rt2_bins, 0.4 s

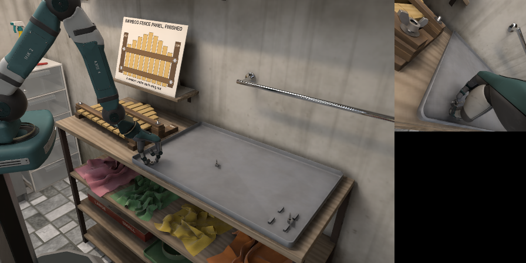R 477 21 23, 3 -14 -99, 98 22 0, 12, tips 16 28 125, 16 66 125, 6 44 74. Base. Camera 399 -974 650, 22 86 -46, 97 -25 0

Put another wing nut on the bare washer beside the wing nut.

0 128 128 125 128 128 128 234 128 132 128 129 124 128 128 128 128 128 128 128
